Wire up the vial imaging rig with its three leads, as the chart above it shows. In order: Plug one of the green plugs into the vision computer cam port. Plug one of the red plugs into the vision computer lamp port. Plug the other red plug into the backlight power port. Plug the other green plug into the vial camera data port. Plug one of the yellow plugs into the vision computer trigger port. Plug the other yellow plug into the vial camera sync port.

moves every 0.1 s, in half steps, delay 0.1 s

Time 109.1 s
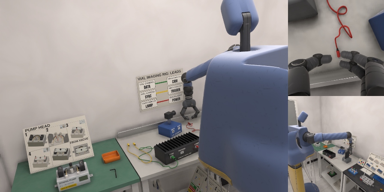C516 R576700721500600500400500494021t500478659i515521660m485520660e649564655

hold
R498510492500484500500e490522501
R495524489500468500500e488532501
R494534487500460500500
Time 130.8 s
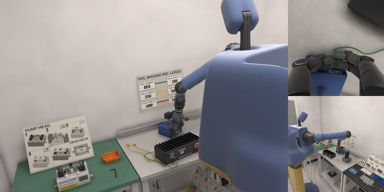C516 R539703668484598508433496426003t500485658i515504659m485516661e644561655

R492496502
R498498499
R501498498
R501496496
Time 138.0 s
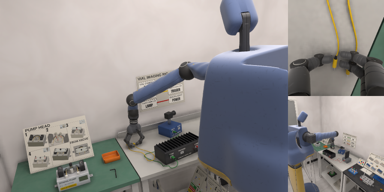C516 R459713654492600497412492453013t500482657i515518660m485517660e563580634

Rt500502501i500495500m500495500
Ri500495500m500495500
Rt500502501i500495500m500495500
Rt500498501i500495500m500501500
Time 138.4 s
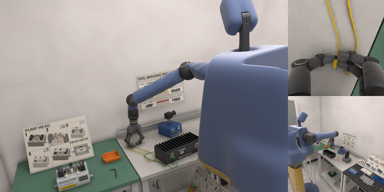C516 R459713654492600497412492453006t500484657i515513660m485513660e562580634

Ri500495500m500501500
Ri500495500
Ri500495500
Ri500495500
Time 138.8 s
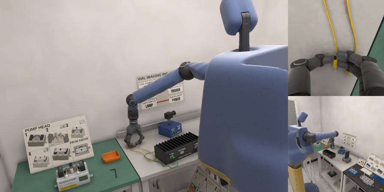C516 R459713654492600497412492453006t500483657i515508660m485514660e562580634

Ri500495500
Rt500502500i500498499m500497499
Rt500506498i500496497m500495497
Rt500503500i500499499m500496499
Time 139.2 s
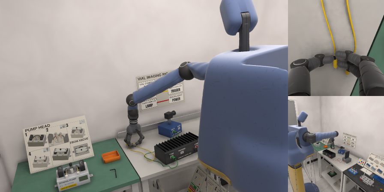C516 R459713654492600497412492453004t500483657i515506660m485513660e562580634

R501498498t500503500i500498499
R501480498t500503500i500498499m500496499e495486497
R501460496t500504499i500497498m500495498e496474501
R499450496t500503499m500496498
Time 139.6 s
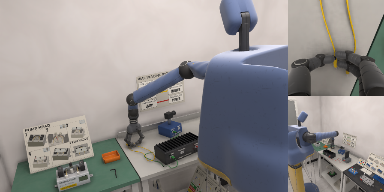C516 R459708654492600497412492453002t500485658i515506660m485513660e563576635

R501458496t500504499i500496498m500496498
R500472500t500504498m500495498
Rt500505498i500496498
Ri500495497m500494497
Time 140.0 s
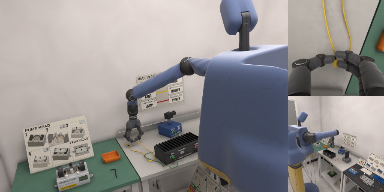C516 R459704654492600497412491453002t500485658i515505660m485513661e564573636

Rt500506498
R501494496t500506497i500495497m500493496
R500474487505500503500
R502450479509500508500i500495497
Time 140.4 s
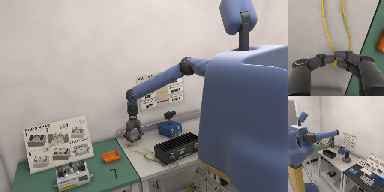C516 R459702653491600498412491453001t500485658i515505660m485513661e566572637

R504422470514500511500
R504402463517500514500t500506497e548440523
R502394456517500516500e547436520
R501396454515500516500t500507496i500494497m500492496e546438516
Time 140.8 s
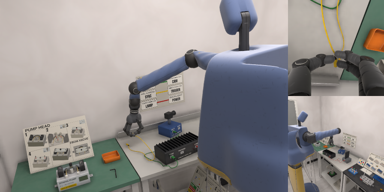C516 R460683647481598509413488452001t500485658i515505660m485513661e577559642

R503400445515500514500t500508495i500493496m500491495e541444511
R503404439513500515500t500510495i500492496m500490495e531446506
R502412427508500514500t500511494i500492495m500489494e526454503
R502420420506500513500i500492495e516460499
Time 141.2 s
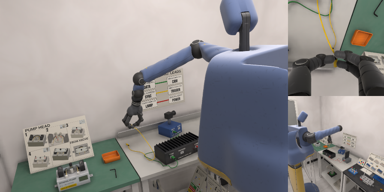C516 R460661632469593519415482450000t500486658i515504660m485513661e584546644

R502428414503500512500t500512494i500491495m500488494e510466497
R502432408503500512500t500512493i500491494e505466494
R501438404501498510500i500490494m500487493e500472494
R499438404501498510500t500513492e495472491
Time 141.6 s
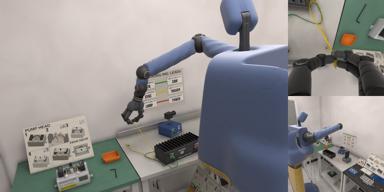C516 R461647613461590521417476449000t500486659i515504660m485512661e586538642

R497444403498498509500i500489493m500486492e486474487
R493452404498498507500t500514491e477476484
R491462411497498503500i500488493m500485492e470480482
R488470416496498501500e467484480
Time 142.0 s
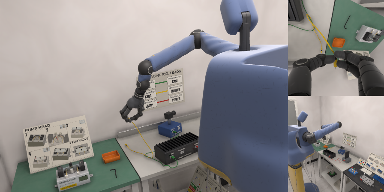C516 R460639596457588520419472449000t500486659i515504660m485512661e581531638

R485476421496496501500e467488480
R483478422496496499500
R483484422495496497500
R481488422495496497500
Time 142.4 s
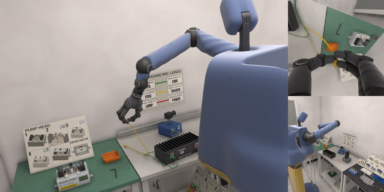C516 R456634578456589516420470448000t500486659i515503660m485512661e572528633

R479488421493496498500
R480490423494496495500t500512493i500491494m500488493e454496472
R480490423494496495500t500511494i500492495m500489494e453494468
R477490421494496495500e453496468
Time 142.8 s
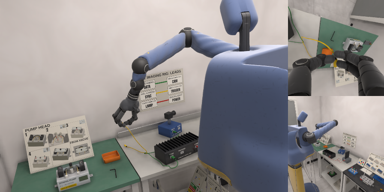C516 R452633563458590511421470447000t500486659i515503660m485512661e562526626

R479492429495498497500
R483492434495498497500
R484494438496496495500
R484494438496496495500
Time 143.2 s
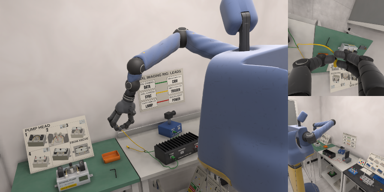C516 R448631550461592508421471446000t500486659i515503661m485512661e552526619

R484494438496498495500
R485494440496498495500e463498467
R484494438496498495500e463496465
R484496438496498495500
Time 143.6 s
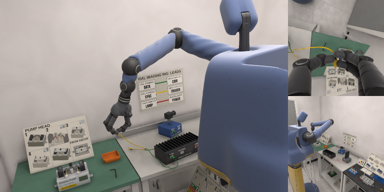C516 R445631535465593504421473446000t500486659i515503661m485512661e544525612

R485496440496496495500
R485496442496496495500
R487496450496498495500
R490496459
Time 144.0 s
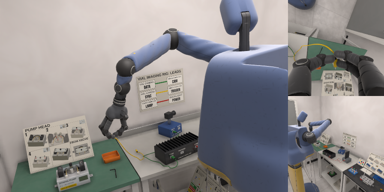C516 R442630524469595501421474445000t500486659i515503661m485512661e537526604

R495496476499500498500
hold
hold
hold
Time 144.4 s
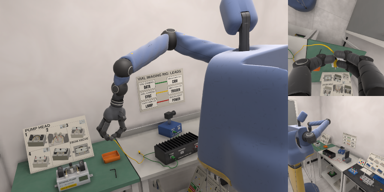C516 R441630522469595501420475445000t500486659i515503661m485512661e535526602

R501498498
hold
hold
hold
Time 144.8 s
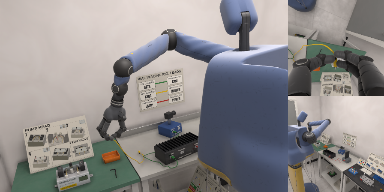C516 R441630522469595501420475445000t500486659i515503661m485512661e535526602

hold
hold
hold
hold
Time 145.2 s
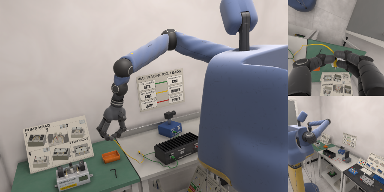C516 R441630522469595501420475445000t500486659i515503661m485512661e535526602

hold
R502480491501500502500
R502460485499500504500
R503448480500500506500e512472499
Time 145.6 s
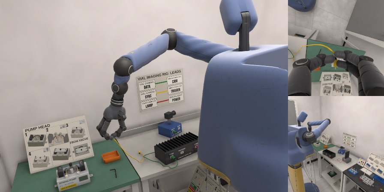C516 R441626521468595501421474445000t500486659i515503661m485512661e535524602

R502444479500498508500e514470498
R502442479500498508500e515470500
R503442482498500507500e515474502
R505442488500500506500
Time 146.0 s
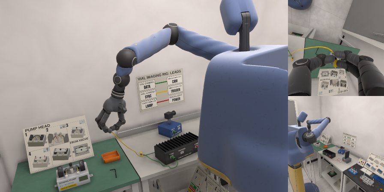C516 R442615517462593500423469445000t500486659i515503661m485512661e538516601

R508440493500500508500
R513436502500500508500
R518434513502500508500e546440507
R525430528505502509500e566414506
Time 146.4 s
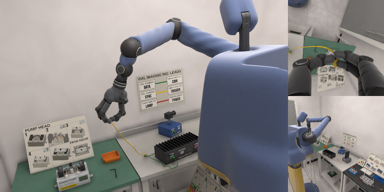C516 R444602518457590501425465444000t500486659i515503661m485512661e545507602

R533428540505502511500t500513492i500490493m500487493e572432519
R535428550505500509500t500511493i500491494m500489494e575458535
R536428558505500509500
R536430560507502508500
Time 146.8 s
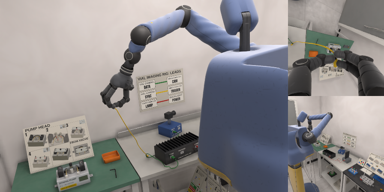C516 R451586529450586505427461443000t500486659i515503661m485512662e561495607

R536432558507502508500t500512493m500488494
R535432554507502508500t500514492i500490493m500487493
R535432556507502508500t500513492e581472528
R534434561509502508500t500512493i500491494m500489493
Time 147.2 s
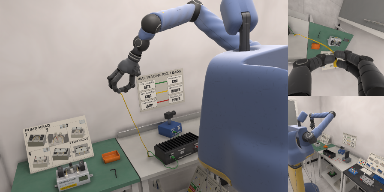C516 R459572543444582509429459443000t500486659i515503661m485512662e578489614

R534440565509502508500
R530446566510502507500
R528452567510504505500
R526458567509504504500m500488493
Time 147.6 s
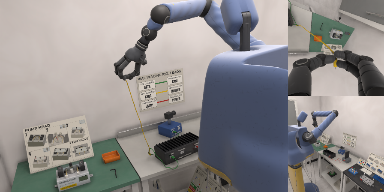C516 R466559560440578516431459441000t500486659i515503661m485512662e593486619

R526462567509504504500m500488494e564496521
R525468570512504505500e564498519
R523470570512504505500e562502519
R523474572511504503500e558508521
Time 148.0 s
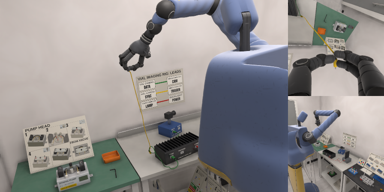C516 R471553574437575522431460440000t500486659i515503661m485512662e606485623

R523472572511504503500e556508521
R520470563511504503500e555498511
R515466552509504504500e559472489
R510460535507502502500e549468482
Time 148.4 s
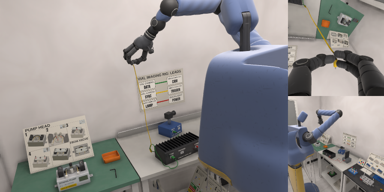C516 R475548589436572529430463439000t500486659i515503661m485512662e618483624

R506452519m500488493e534480488
R501458510502500499500t500513492i500490494m500487493
R498464509502502499500
R499478504
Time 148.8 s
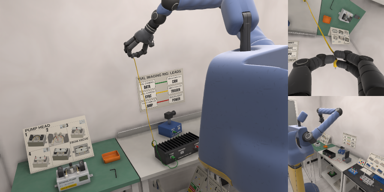C516 R476539593436571531430464438000t500486659i515503661m485512662e623479621

Rt500514491i500490493m500487492
hold
hold
hold
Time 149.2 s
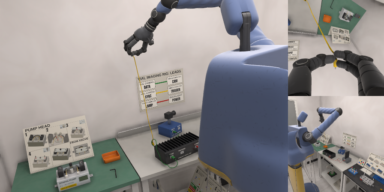C516 R477538593437571531430464439000t500486659i515503661m485512662e623478621

hold
R498498494
hold
R498496494
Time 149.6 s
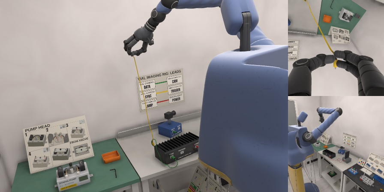C516 R476538593437571531430464439000t500486659i515503661m485512662e623478621

hold
hold
hold
R497482497
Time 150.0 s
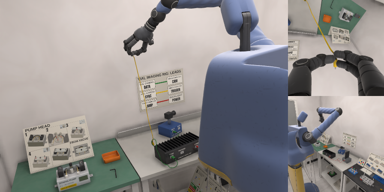C516 R476538593437571531430464439000t500486659i515503661m485512662e623478620

R496464499502500501500
R494452502
R494450502502500501500e512488492
R492450502503500503500e512488492
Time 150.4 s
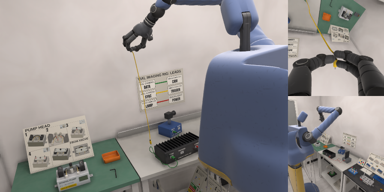C516 R475529594436570532430464438000t500486659i515503661m485511662e624475618

R493452504e510492493
R493452504e508492493
R492448502502500501500e508490491
R494448502503500503500e506490492
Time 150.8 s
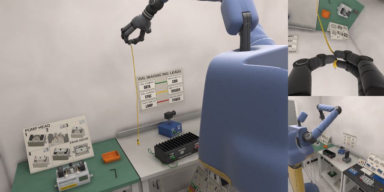C516 R474519595435569532431464438000t500486659i515503661m485511661e625472615

R494452502e507492494
R494456502
R494464500502500501500
R497478497
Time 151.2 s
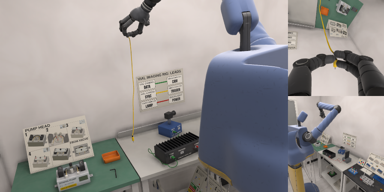C516 R473510596434567533431463437000t500486659i515503661m485511661e625470613

R499490496501500502500
hold
hold
hold
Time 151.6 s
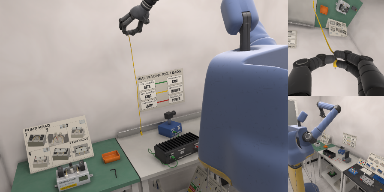C516 R473509597433567533432463437000t500486659i515503661m485511661e626470613

hold
hold
hold
hold
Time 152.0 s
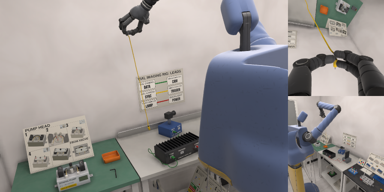C516 R473509597433567533432463437000t500486659i515503661m485511661e626470613

hold
hold
hold
hold
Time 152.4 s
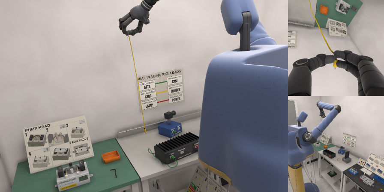C516 R473509597433567533432463437000t500486659i515503661m485511661e626470613

hold
hold
hold
hold
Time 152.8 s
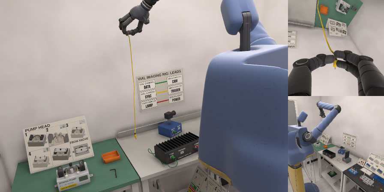C516 R473509597433567533432463437000t500486659i515503661m485511661e626470613

hold
hold
hold
hold
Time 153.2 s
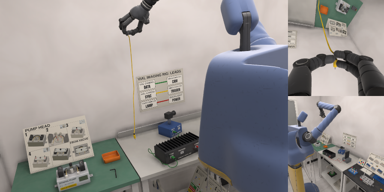C516 R473509597433567533432463437000t500486659i515503661m485511661e626470613

hold
hold
hold
hold
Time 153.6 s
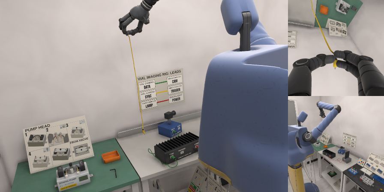C516 R473509597433567533432463437000t500486659i515503661m485511661e626470613

hold
hold
hold
hold
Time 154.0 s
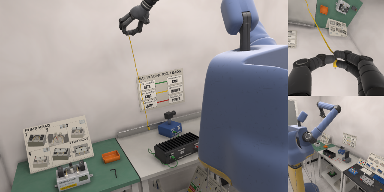C516 R473509597433567533432463437000t500486659i515503661m485511661e626470613

hold
hold
hold
hold
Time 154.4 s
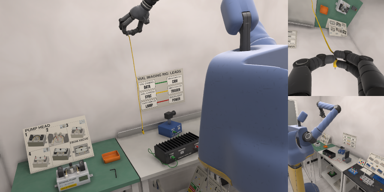C516 R473509597433567533432463437000t500486659i515503661m485511661e626470613

hold
hold
hold
hold
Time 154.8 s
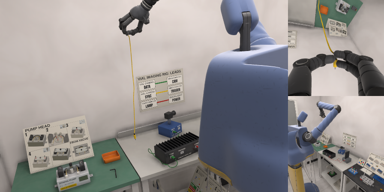C516 R473509597433567533432463437000t500486659i515503661m485511661e626470613

hold
hold
hold
hold
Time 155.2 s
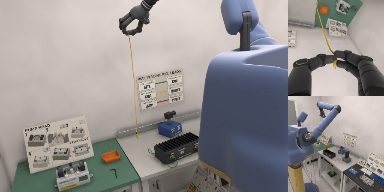C516 R473509597433567533432463437000t500486659i515503661m485511661e626470613

hold
hold
hold
hold
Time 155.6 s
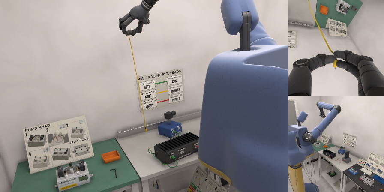C516 R473509597433567533432463437000t500486659i515503661m485511661e626470613

hold
hold
hold
hold
